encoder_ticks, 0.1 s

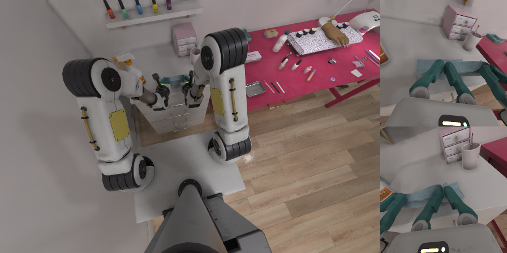R joints -4 33 10 138 16 -67 -8, 499 -122 104, 96 -3 -26, -3 -100 0, 2. L joints -8 38 18 127 7 -60 -14, 516 -19 104, 91 -31 -26, -33 -95 0, 2. Torso joints 559. Camera -4 -15 675, 35 -10 -93, -26 -96 0
2004,2422,2158,3620,2230,1285,1959,2,1954,2482,2254,3494,2132,1367,1893,2,559

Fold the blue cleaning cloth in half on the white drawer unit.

2002,2422,2160,3613,2246,1327,1949,0,1953,2485,2255,3484,2143,1408,1888,0,559
